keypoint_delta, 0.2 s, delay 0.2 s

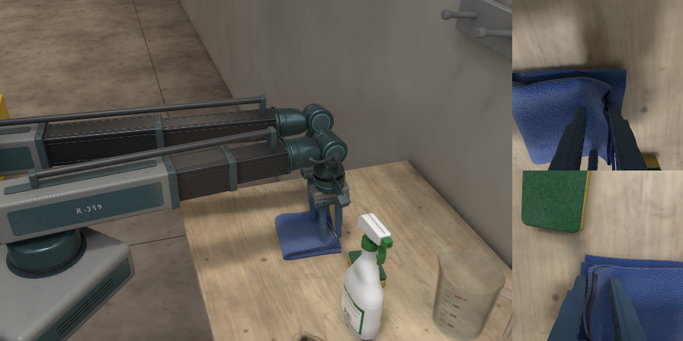R 172 835 977, 9 100 -2, -98 9 -16, 24. L 152 830 1055, 6 97 -22, 98 -2 18, 24. Camera 880, 0 56 83, 100 1 0

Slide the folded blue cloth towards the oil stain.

R499462501 L500462500499501500499501500
